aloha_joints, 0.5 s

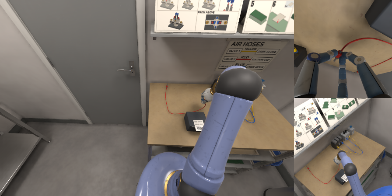R joints 17 30 -15 99 31 36 -136, 568 -228 99, 37 0 -93, 9 100 3, 7, tips 0 -23 146, 5 1 147, -6 1 147. Torso joints 530. Base. Camera 20 155 695, 68 3 -73, 4 -100 0
[0.305, 0.531, -0.260, 1.724, 0.542, 0.633, -2.382, 0.05, 0.000, -0.023, 0.146, 0.005, 0.001, 0.147, -0.006, 0.001, 0.147, 0.530, 0.000, 0.000, 0.000]

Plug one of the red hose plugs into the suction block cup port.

[0.307, 0.533, -0.260, 1.721, 0.543, 0.634, -2.382, 0.08, 0.000, -0.014, 0.142, -0.013, -0.007, 0.136, 0.010, -0.006, 0.137, 0.530, -0.001, -0.067, -0.002]
